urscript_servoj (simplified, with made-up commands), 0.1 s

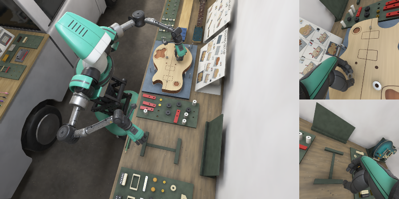R joints 114 92 -85 119 72 -86 51, 453 -417 206, -1 1 -100, 91 -42 -1, 28, tips 15 25 124, 21 68 125, 4 69 125, -12 69 122, -27 71 109. L joints 95 56 -82 83 95 -74 -19, 567 281 87, -19 19 -96, -68 69 27, 15, tips 15 -32 124, 24 -61 125, 7 -62 125, -10 -42 56, -22 -42 51. Torso joints 232. Base. Camera 656 -664 1303, -16 40 -90, 97 22 -8
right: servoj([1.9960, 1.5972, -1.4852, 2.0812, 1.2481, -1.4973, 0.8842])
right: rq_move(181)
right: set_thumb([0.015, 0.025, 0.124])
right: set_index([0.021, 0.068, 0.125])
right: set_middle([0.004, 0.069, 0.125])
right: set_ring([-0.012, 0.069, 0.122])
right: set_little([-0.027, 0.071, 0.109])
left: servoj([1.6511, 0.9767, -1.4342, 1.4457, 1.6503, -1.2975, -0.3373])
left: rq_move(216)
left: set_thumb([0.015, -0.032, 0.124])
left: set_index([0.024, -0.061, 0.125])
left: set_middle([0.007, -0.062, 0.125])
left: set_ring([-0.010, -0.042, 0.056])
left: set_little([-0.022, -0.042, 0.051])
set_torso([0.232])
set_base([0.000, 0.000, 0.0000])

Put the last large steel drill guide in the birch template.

right: rq_move(180)
right: set_thumb([0.015, 0.025, 0.125])
right: set_ring([-0.012, 0.070, 0.122])
right: set_little([-0.028, 0.072, 0.109])
left: servoj([1.6420, 0.9743, -1.4352, 1.4405, 1.6471, -1.2879, -0.3419])
left: rq_move(254)
left: set_thumb([0.016, -0.042, 0.122])
left: set_index([0.023, -0.057, 0.124])
left: set_middle([0.006, -0.057, 0.124])
left: set_ring([-0.011, -0.042, 0.056])
set_base([0.000, 0.000, -0.0003])
